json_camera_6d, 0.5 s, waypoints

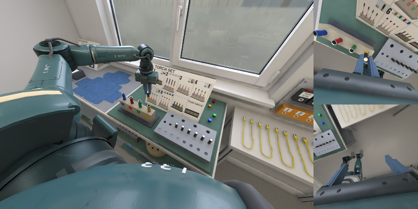R 481 73 56, 0 72 70, 79 43 -44, 110. L -51 -72 599, 0 72 69, 96 20 -21, 13. Base. Head 38 44. Camera 590, 0 -72 -70
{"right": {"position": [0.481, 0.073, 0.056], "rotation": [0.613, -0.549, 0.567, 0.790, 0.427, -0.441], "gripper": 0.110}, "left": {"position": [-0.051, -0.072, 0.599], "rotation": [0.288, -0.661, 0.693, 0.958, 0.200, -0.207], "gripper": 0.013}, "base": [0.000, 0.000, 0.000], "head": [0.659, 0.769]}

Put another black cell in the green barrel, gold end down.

{"right": {"position": [0.481, 0.073, 0.056], "rotation": [0.614, -0.549, 0.567, 0.790, 0.427, -0.441], "gripper": 0.110}, "left": {"position": [-0.106, -0.070, 0.604], "rotation": [0.288, -0.660, 0.694, 0.958, 0.203, -0.204], "gripper": 0.008}, "base": [0.000, 0.000, 0.000], "head": [0.657, 0.768]}
